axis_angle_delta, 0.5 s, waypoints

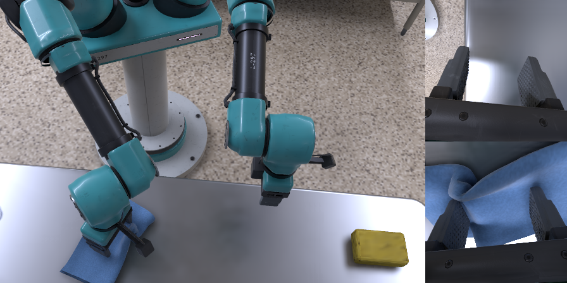R 764 -273 921, 0 0 -100, 67 -74 0, 72. L 805 61 993, 0 0 -100, 91 -42 0, 59. Camera 1102 -241 1795, -46 24 -85, 37 93 7

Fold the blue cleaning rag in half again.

right position: 0.0 0.0 0.7; rotation: 0.33 -0.15 -0.93 0.1; gripper: 7.2
left position: 0.0 0.0 0.0
